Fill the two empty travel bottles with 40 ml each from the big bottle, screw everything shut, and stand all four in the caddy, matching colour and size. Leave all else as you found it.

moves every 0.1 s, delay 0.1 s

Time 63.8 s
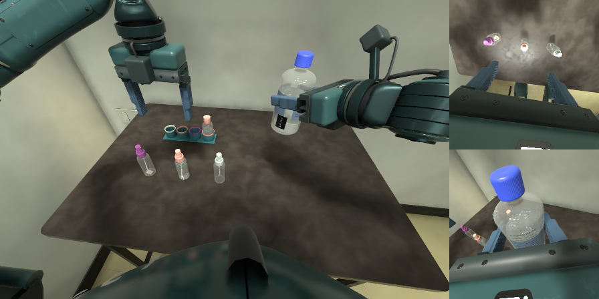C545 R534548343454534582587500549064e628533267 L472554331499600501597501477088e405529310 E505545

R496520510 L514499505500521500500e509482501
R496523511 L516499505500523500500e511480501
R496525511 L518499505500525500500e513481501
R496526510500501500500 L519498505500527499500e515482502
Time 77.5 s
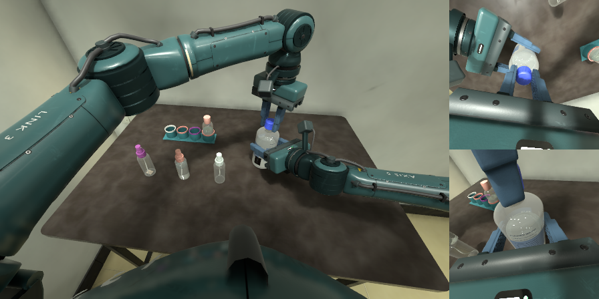C545 R529592353457534584589501546064e620559277 L532575350500600498432501573027e464530318 E505545

L500499501500452500500
L500499501500452500500e499495499
L500499501500451500500
L500499500500451500500
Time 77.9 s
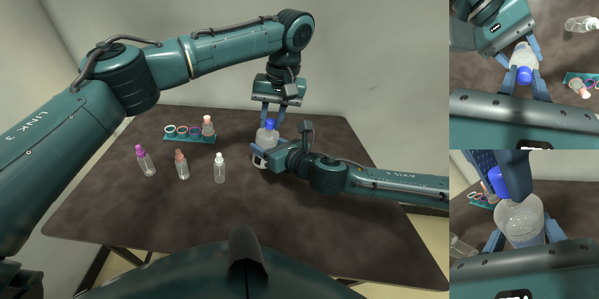C545 R529592353457534584589501546064e620559277 L531575350501600499402501521027e464530318 E505545

L500499500500452500500
L500499500500452501500
L499499501500451501500e501496499
L498499501500451500500
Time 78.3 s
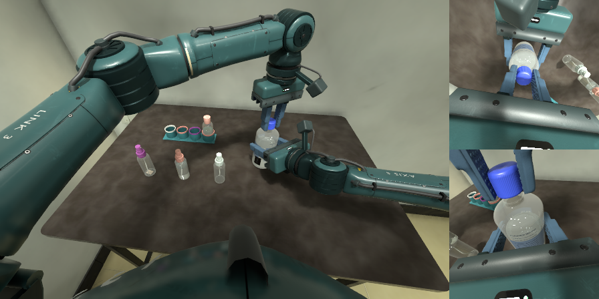C545 R529592353457534584589500546064e620559277 L531575349502600500412501453027e464529318 E505545

L498498500500452500500
L498498500500452501500e500496499
L499498500500451501500
L499498500500451501500
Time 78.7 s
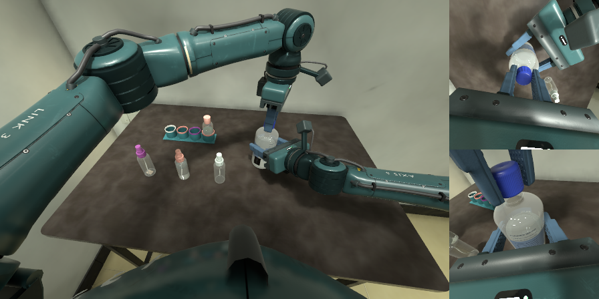C545 R529592353457534584589500546064e620559277 L531575348502600501462502407027e463528318 E505545

L498498500499452500500e500495500
L498498499499455500500
L498498499500471501500
hold
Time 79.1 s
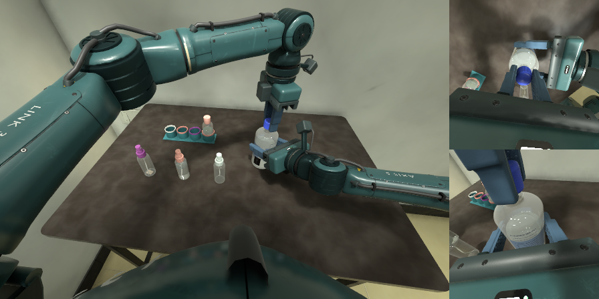C545 R528592353456534583589500546064e620559277 L531575348501600502529501404027e463527318 E505545

L499498499499498501500
hold
hold
L499498498500481501500
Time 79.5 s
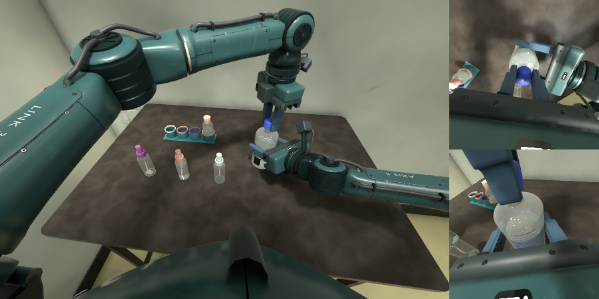C545 R528592353456534583589500546064e620559277 L531575347501600502540501408027e463527318 E505545

L499498499500462500500
L499498499499453500500e500495499
L499498499499452500500
L500498498499452501500
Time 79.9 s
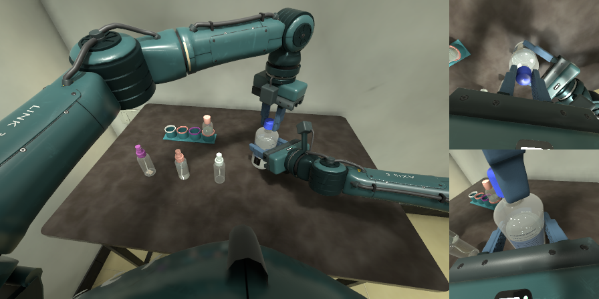C545 R528592353456534584589500546064e620559277 L532575348500600502574501433027e463526318 E505545

L499498498499452500500
L499498498499452500500e499495499
L499498498499452500500
L500498497499452500500
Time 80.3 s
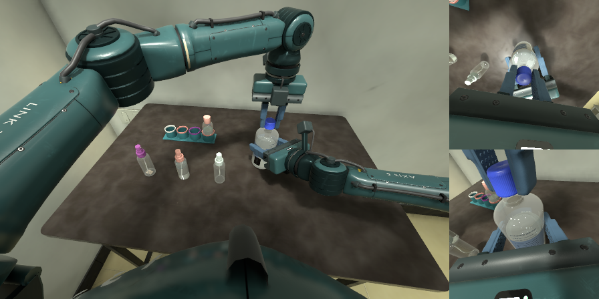C545 R528592353456533584589500546064e620559277 L532574348499600501600501497027e463525317 E505545

L500498497499455500500
L500499498499471500500
hold
L500500498500498500500
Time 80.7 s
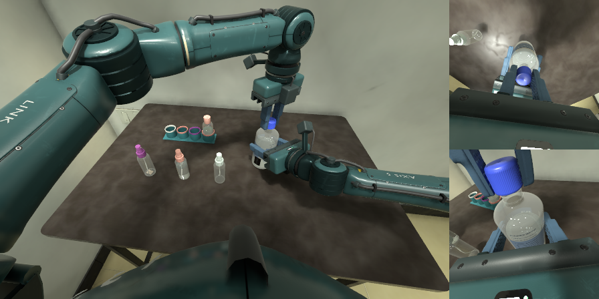C545 R529592353456533584589501546064e620559277 L533574348499600500585501553027e463524317 E505545

hold
hold
L501497499
L501493499e503493498
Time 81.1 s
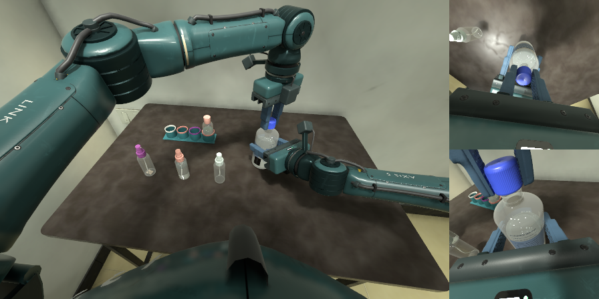C545 R529592353457533584589500546064e620559277 L533574348499600501583500555027e463524317 E505545

L501488498
L501486498
L501486499
L501489500
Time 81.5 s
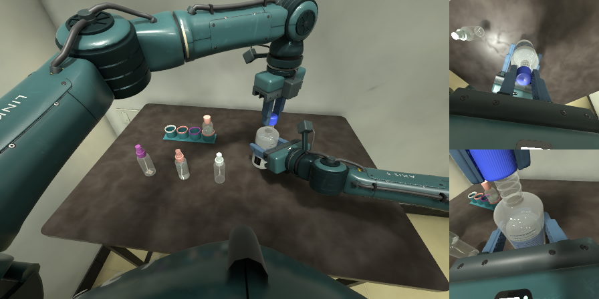C545 R529592353457534584589501546064e620559277 L533569348499600501584501555027e463521317 E505545

L501494500
hold
hold
R500501501500500500529 L496496497500501500500
